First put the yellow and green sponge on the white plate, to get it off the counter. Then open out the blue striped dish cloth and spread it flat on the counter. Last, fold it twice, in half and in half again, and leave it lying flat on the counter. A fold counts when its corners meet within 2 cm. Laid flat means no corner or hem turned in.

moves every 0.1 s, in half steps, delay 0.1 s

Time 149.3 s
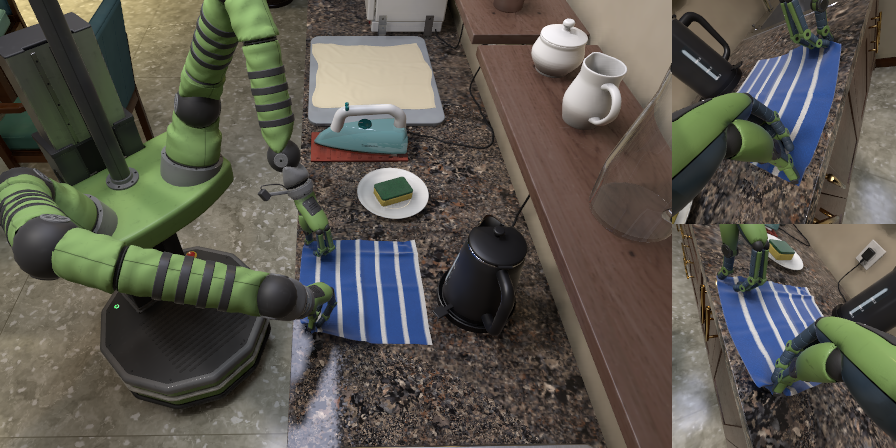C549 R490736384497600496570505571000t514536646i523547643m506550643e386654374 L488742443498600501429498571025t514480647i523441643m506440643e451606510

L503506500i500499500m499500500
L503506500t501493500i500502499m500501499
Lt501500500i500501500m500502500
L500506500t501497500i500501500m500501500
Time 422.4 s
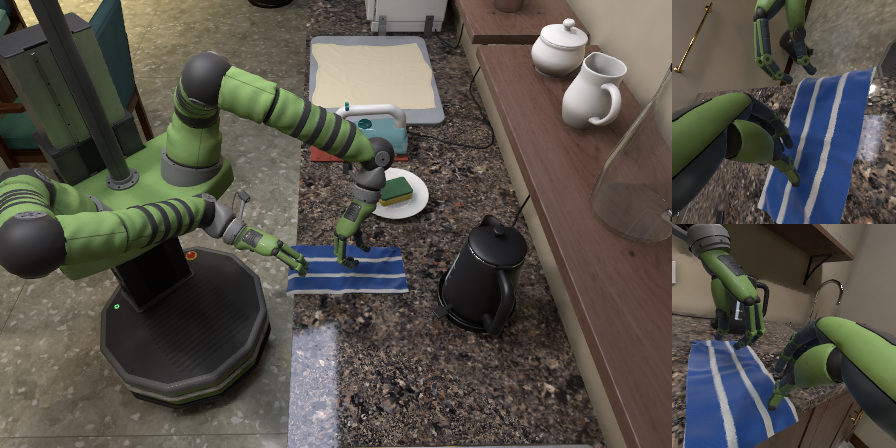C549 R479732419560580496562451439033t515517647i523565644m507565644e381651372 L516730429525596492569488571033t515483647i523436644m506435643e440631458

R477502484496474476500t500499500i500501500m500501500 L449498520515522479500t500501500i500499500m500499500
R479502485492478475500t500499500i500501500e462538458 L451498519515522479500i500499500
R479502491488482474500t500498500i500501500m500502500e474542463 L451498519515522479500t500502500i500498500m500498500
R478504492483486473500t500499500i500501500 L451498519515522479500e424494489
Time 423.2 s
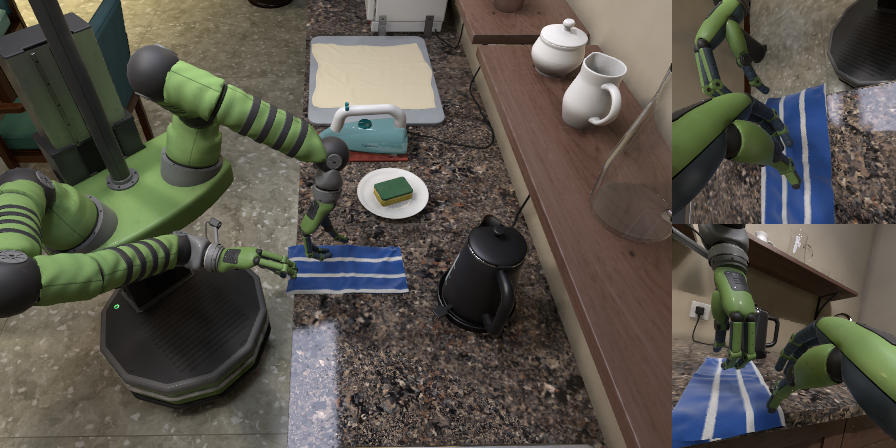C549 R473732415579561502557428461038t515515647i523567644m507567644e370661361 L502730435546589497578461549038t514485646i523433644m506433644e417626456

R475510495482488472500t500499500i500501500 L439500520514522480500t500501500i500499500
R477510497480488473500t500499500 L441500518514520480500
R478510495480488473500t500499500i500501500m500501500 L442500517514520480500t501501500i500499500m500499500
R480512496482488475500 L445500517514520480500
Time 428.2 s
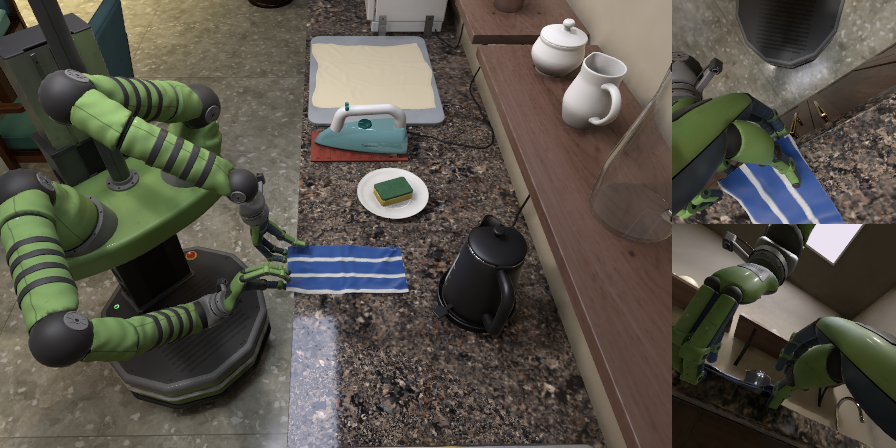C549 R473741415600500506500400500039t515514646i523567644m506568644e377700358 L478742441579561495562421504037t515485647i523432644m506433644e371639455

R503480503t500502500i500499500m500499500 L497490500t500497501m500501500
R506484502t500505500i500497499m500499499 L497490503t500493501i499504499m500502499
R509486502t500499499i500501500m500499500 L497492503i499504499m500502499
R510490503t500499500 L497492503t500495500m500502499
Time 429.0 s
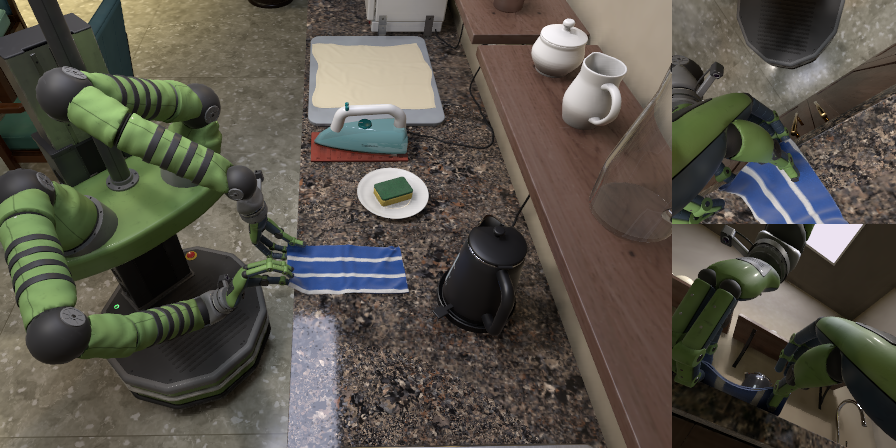C549 R475737415600500506500400500034t515517647i523566643m506565644e377697358 L478740441579562495562421504023t515476647i523438643m506437643e370638457

hold
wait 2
R500502503 Lt500498500i500502499m500501500
R502504504t500504501i500498500m500499500 L499500504t500494500i499504498m500502499
R502506504t500502500i500499500m500498500 Lt500493500i499505498
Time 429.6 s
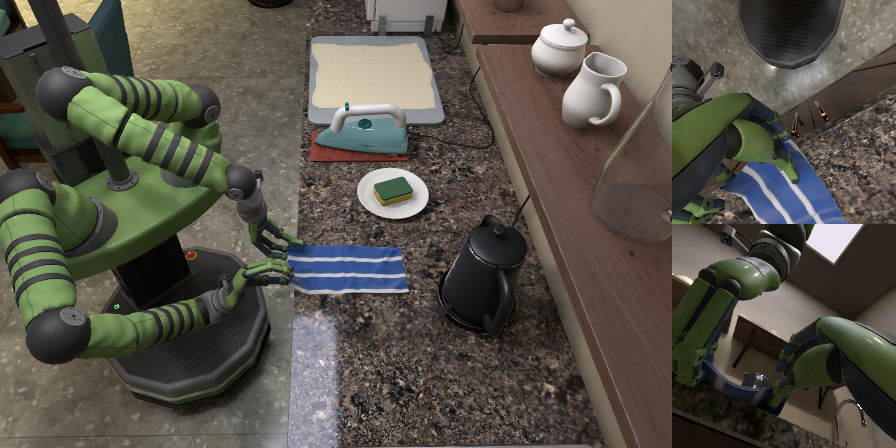C549 R475737415600500506500400500034t515517647i523565643m506565644e377697358 L478740441579562495562421504026t515479647i523438644m506438644e370638457

R500506503t500504499i500496500m500495500 L496502505t500494500i499505499m500502499
R502506501t500502499i500496500m500495500 Lt500496500i500505500m500502500
R502506501t500504500i500496500m500495500 L497502503t500497500i500505500m500503500
R502506501t500505500i500496500m500495500 L497502503t500497500m500503500
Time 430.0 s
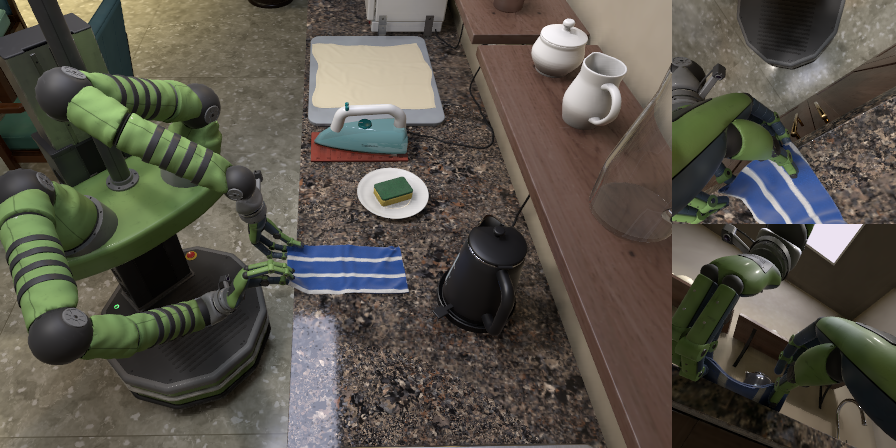C549 R475738415600500506500400500024t515522647i523561643m506560644e378698358 L477741442579562495562421504016t515472647i523442643m506441643e369638457

R500506503t500505500i500496500m500495500 L497502503t500497500i500505499m500503500
R499506504t500505500i500496500m500495500 L497502503t500497500m500503500
R499508504t500504499i500496500m500495500 L496502502t500497500i500505499
R499508504t500504499i500496500m500496500 L496502502t500496500i499503500m500503500
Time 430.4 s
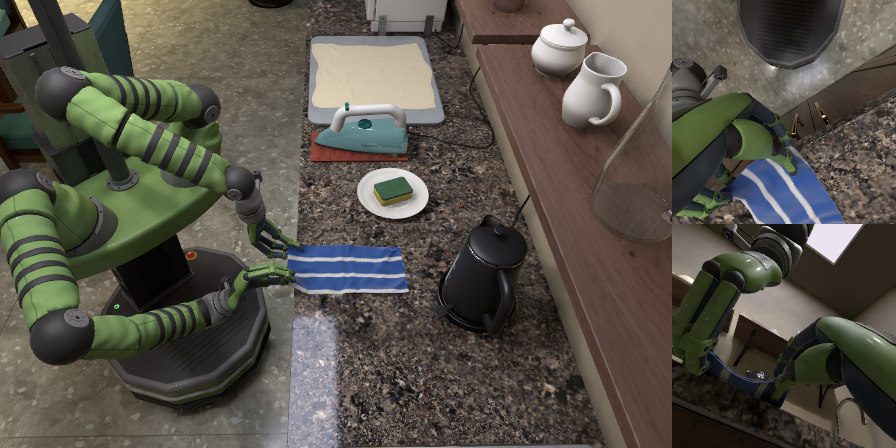C549 R475739415600500506500400500013t515527647i523556643m506554644e378699358 L477741442579561496562421504008t515469647i523447643m506444643e369639457

R500508503t500505499i500496500m500497500 L496502502t500500499i500499502m500501501
Ri500496500 Li500502501m500504501
Rt500504500i500498499m500498499 Li501499500m500500501
Rt500508500i499496499m500496499 L499500502t500493500i500504499m500502499
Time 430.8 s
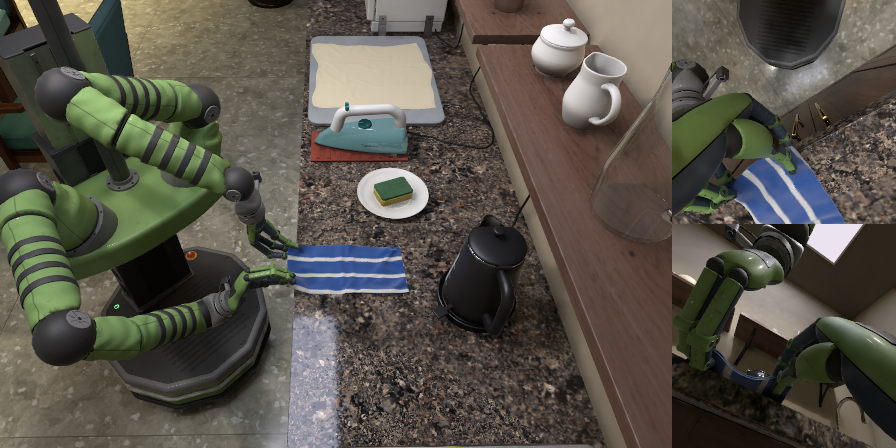C549 R475741415600500506500400500002t516534646i523552644m506550644e378700358 L476742442579561496562421504004t515467646i523449644m506447644e369639457

Rt500512499i499494497m500495498 Lt500487499i499507497m500504498
Rt500514498i499492497m500495498 Lt501484499i498509497m500505498
Rm500495498
Rt501514498 Li498509497m500504499
Ri498492497m500494498 Lt501487498
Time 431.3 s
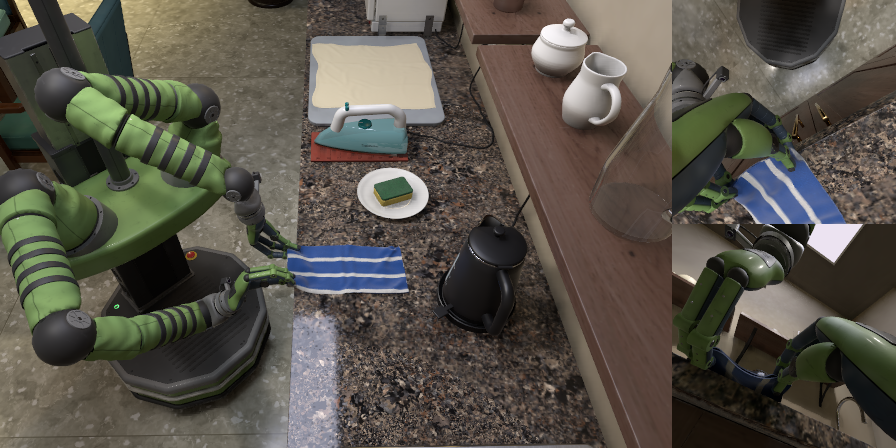C549 R475741415600500506500400500000t515536646i523550643m506548644e378700358 L476742441579561495562421504000t515464646i523450644m506450643e369639457

Rt501515499
Lt501486498
Li498509496
Rt501515498
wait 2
R496496502501500506500 L496496502
R494492501500500510500 L493492502500500503500
R492488501500500516500 L490488502501500506500
R489486501499500517500 L489486501499502507500
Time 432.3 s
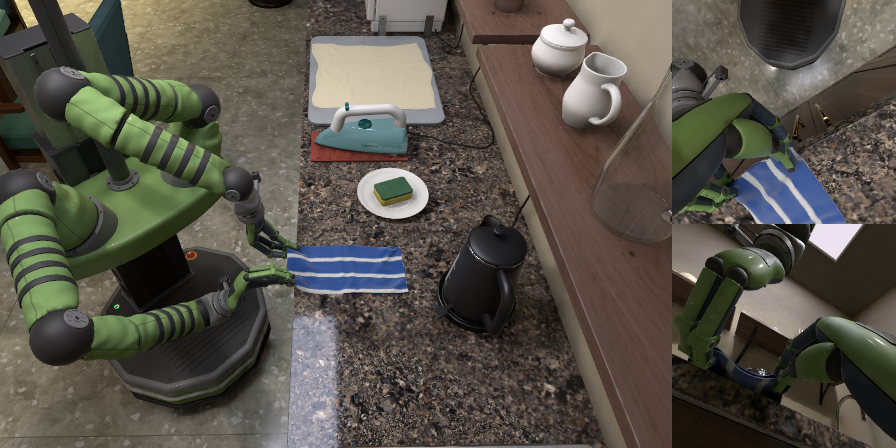C549 R475741415600503506503400500000t515536646i523550643m506548644e378699358 L476741441578562496562422504000t514464646i522450644m506450643e368639457

R489484501499500520500 L489484501499502507500
R489482501499500520500 L487484503498500509500
R489480501501500521500 L489482504500500510500
R486478501499500523500 L489480504500500510500
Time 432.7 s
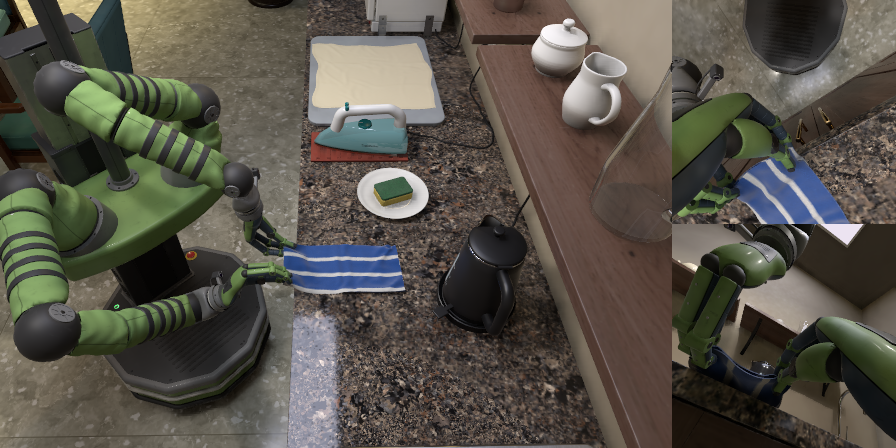C549 R473739415599513506513401500000t515536646i523550643m506548644e375692356 L474739441576565495565424503000t514464646i522450644m506450643e368637459

R486478501499500523500 L487480503501500511500
R486476501500500526500 L487478503501500511500
R486476501500500526500 L489476501500500513500
R487476503500500528500 L490474502499500514500
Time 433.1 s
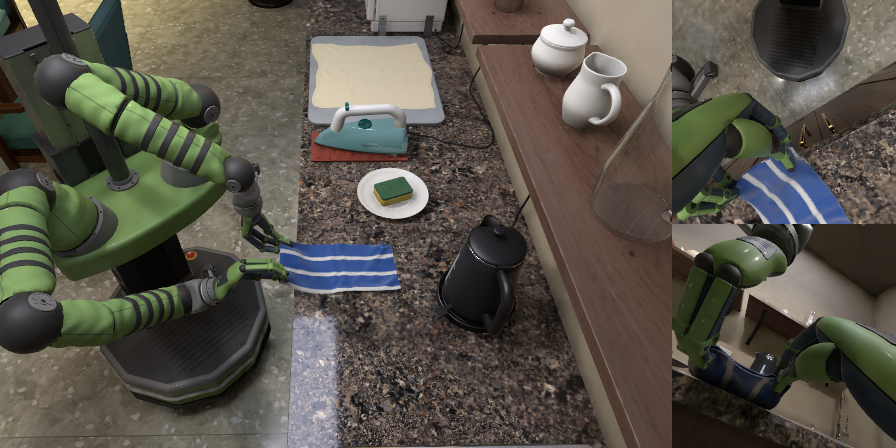C549 R471736415596526506526403500000t515536646i523550643m506548644e372682356 L471736441572570495570429503000t514464646i522450644m506450643e369634461

R487474503500500528500 L489474501499500514500e513480506
R487472503499500530500 L487474503500500516500
R486468501499500530500 L486472501500500516500
R484468500499500533500 L485472503500500518500
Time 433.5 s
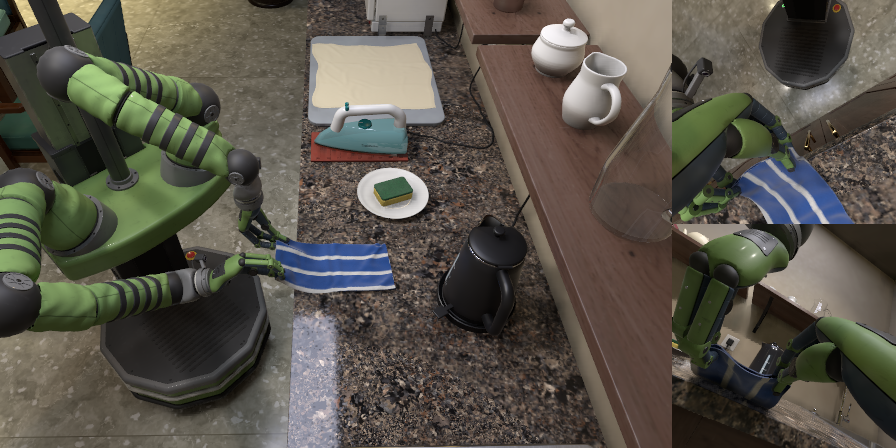C549 R469733414591540505540409500000t515536646i523550643m506548644e368669356 L469733441566575495575434503000t514464646i522450644m506450643e371630462

R483466502500500534500 L485470503500500518500
R485466503500500534500 L486470501499498520500
R487466503500500534500 L487470500499500520500
R490468502499500536500 L487470500499500520500
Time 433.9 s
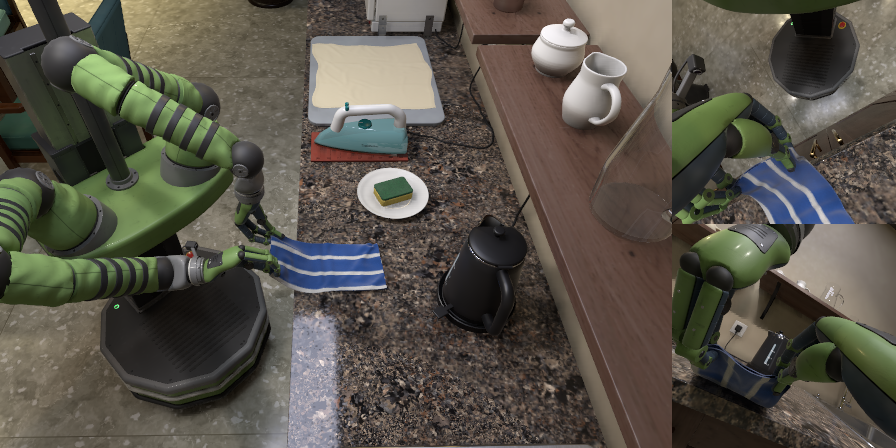C549 R466729414583556506556417500000t515536646i523550643m506548644e362653360 L466729441558582495582442504000t514464646i522450644m506450643e374627464

R495466503499500536500 L492470501501500521500
R497466503498500534500 L497470503501500521500
R504466501499500533500 L505470504501500521500
R512466502499500533500 L513470503499500520500
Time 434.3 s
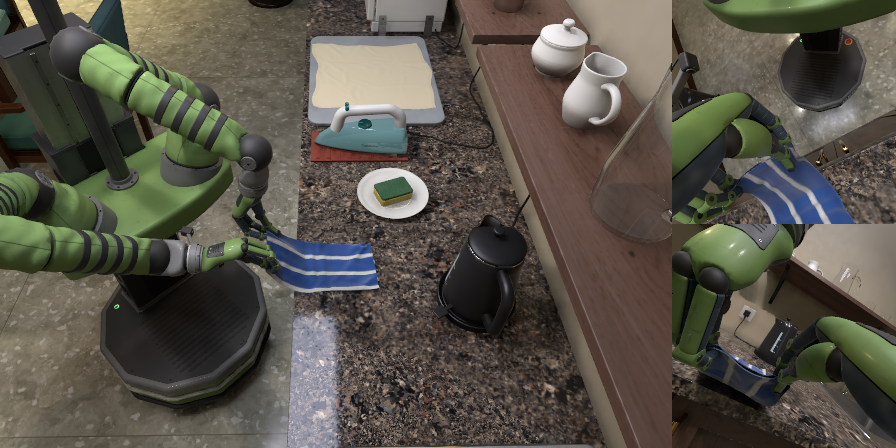C549 R464725414570571505571429501000t515536646i523550643m506548644e357637368 L465724441548588495588452503000t514464646i522450644m506450643e379623466

R520466501500500531500 L520470504499500520500
R524466502500500531500 L526472503499500520500
R530468501500500531500 L530472504501500521500
R534470502500500531500 L534474502499500520500
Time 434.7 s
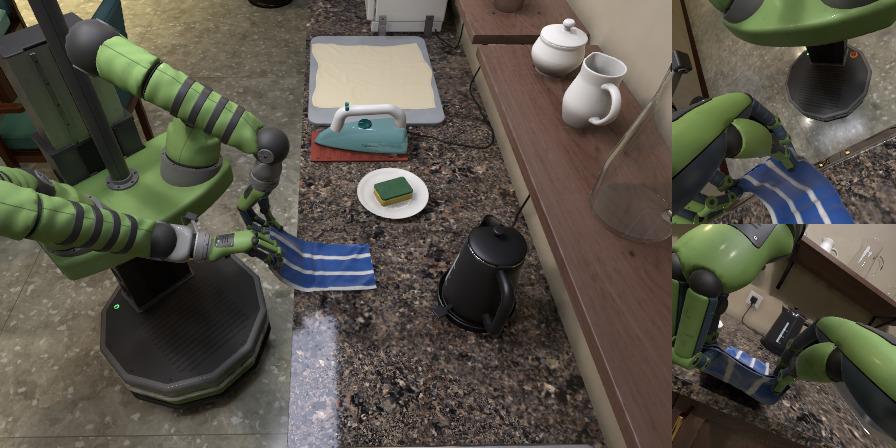C549 R467721414557582506582443501000t515536646i523550643m506548644e353626377 L467720441538592495592462503000t514464646i522450644m506450643e388619467

R537472502499500530500 L536476501499500520500
R539472503500500528500 L536478501499500520500
R537476502498500527500 L534482502499500520500
R536478501500500526500 L534484502499500520500
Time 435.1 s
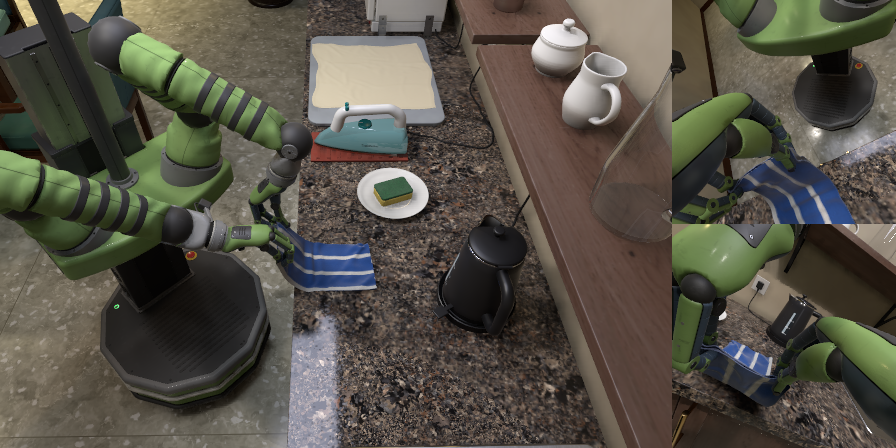C549 R472718414543590506590457501000t515536646i523550643m506548644e355619386 L472717441527596495596473503000t514464646i522450644m506450643e399618466

R536482501499500523500 L534486502499500520500
R534484502499500523500 L533488501499500520500
R534486502499502520500 L531488500499500520500
R533486504499502520500 L530490501500500518500
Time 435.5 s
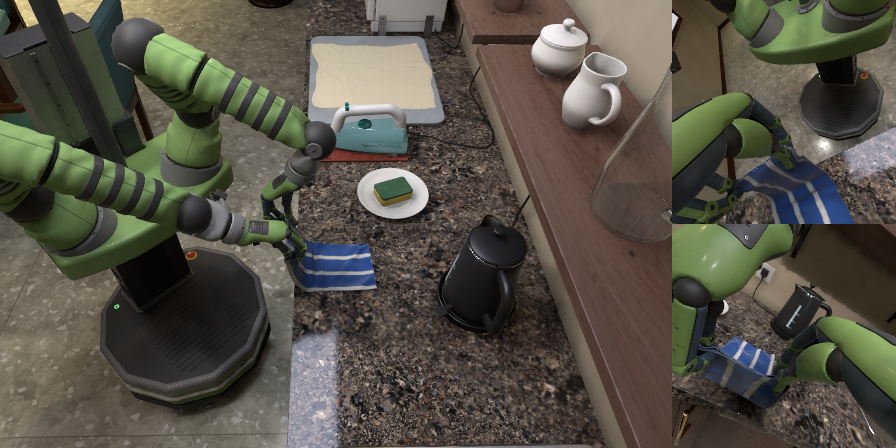C549 R477715414531595506595469501000t515536646i523550643m506548644e359614395 L477715441517598495599484504000t514464646i522450644m506450643e410618465

R532488503500500518500 L530490501500500518500
R532488503499500517500 L532490503499500517500
R531490500499500517500 L531492500499500517500
R531488500499500514500 L531494500499500514500
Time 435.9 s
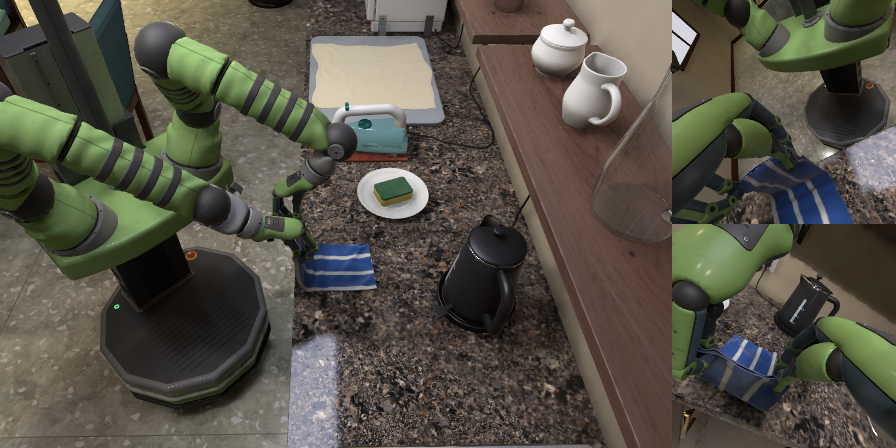C549 R482714414521598506598479500000t515537646i523550643m506548644e366611406 L482714441507600495600494503000t514464646i522450644m506450643e420619464

R528490500499500514500 L528496500500500516500
R527492499500500513500 L528496500499500514500e550524487
R524494499498500512500 L526496500500500513500e549524488
R524496499500500510500 L524498499500500513500
